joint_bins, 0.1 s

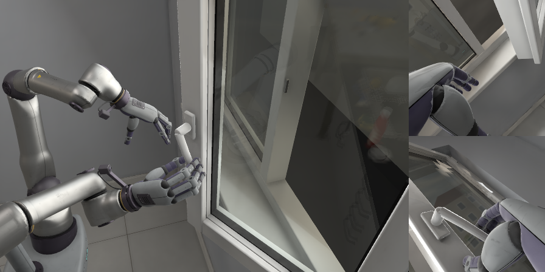R joints -46 12 115 38 -71 23, 514 -54 1332, 81 54 20, 43 -80 41, 39, tips 17 23 137, 25 80 138, 6 77 137, -14 78 133. L joints -36 -6 106 -40 64 42, 395 211 1186, 0 0 -100, -100 0 0, 106, tips 17 12 136, 28 -115 137, 6 -116 138, -18 -116 134. Camera 484 -624 1898, 8 76 -65, 99 -11 0

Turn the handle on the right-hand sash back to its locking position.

122 128 121 146 130 124 59 128 128 128 128 128 128 128 128 128 128 129 128 128 128 128 128 128 128 255 128 128 128 128 128 128 128 128 128 128 128 128
